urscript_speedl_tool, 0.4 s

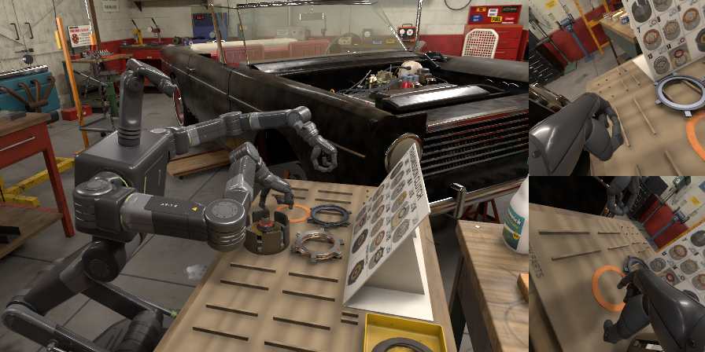R 27 598 1116, 0 100 0, 97 0 23, 44, tips 15 8 119, 15 91 124, 6 43 74, -10 40 66, -22 39 60. L 200 548 1279, -6 97 -23, -96 0 27, 0, tips 17 -41 106, 20 -50 107, 7 -44 68, -10 -42 60, -22 -41 54. Base. Camera 642, -1 40 92, 100 3 0

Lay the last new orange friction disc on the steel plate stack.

speedl(in_tool([0.001, -0.001, 0.034, 0.00, 0.00, 0.00]), a=5) # right
rq_move(205) # right
set_thumb([0.004, 0.034, -0.017]) # right
set_index([0.004, -0.041, -0.035]) # right
set_middle([0.000, 0.000, 0.000]) # right
set_ring([0.000, 0.000, 0.000]) # right
set_little([0.000, 0.000, 0.000]) # right
speedl(in_tool([0.000, 0.000, 0.000, 0.00, 0.00, 0.00]), a=5) # left
rq_move(255) # left
set_thumb([0.000, 0.000, 0.000]) # left
set_index([0.000, 0.000, 0.000]) # left
set_middle([0.000, 0.000, 0.000]) # left
set_ring([0.000, 0.000, 0.000]) # left
set_little([0.000, 0.000, 0.000]) # left
set_base([0.000, 0.000, 0.000])
